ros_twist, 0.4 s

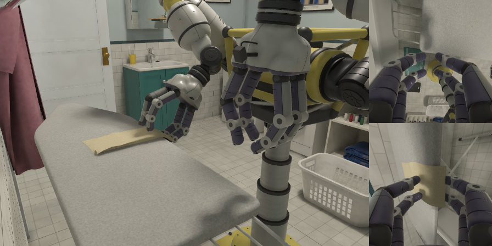R 559 -28 890, 73 12 -67, -66 -11 -74, 57, tips 29 -42 234, 29 41 234, -29 41 233, -29 -40 233. L 467 422 1014, 9 -3 -100, 29 -96 6, 24, tips 29 25 235, 29 -25 234, -29 -25 234, -29 25 234. Camera 845 889 1253, -38 -86 -33, -91 40 -1

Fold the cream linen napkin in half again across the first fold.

right_twist: {linear: {x: -0.019, y: -0.003, z: 0.016}, angular: {x: 0.00, y: 0.00, z: 0.00}}
right_gripper: {position: 0.031}
right_thumb: {thumb_x: 0.000, thumb_y: 0.021, thumb_z: 0.006}
right_index: {index_x: 0.000, index_y: -0.018, index_z: 0.008}
right_middle: {middle_x: 0.000, middle_y: -0.016, middle_z: 0.008}
right_ring: {ring_x: 0.000, ring_y: 0.015, ring_z: 0.009}
left_twist: {linear: {x: 0.000, y: 0.000, z: 0.000}, angular: {x: 0.00, y: 0.00, z: 0.00}}
left_gripper: {position: 0.024}
left_thumb: {thumb_x: 0.000, thumb_y: 0.000, thumb_z: 0.000}
left_index: {index_x: 0.000, index_y: 0.000, index_z: 0.000}
left_middle: {middle_x: 0.000, middle_y: 0.000, middle_z: 0.000}
left_ring: {ring_x: 0.000, ring_y: 0.000, ring_z: 0.000}
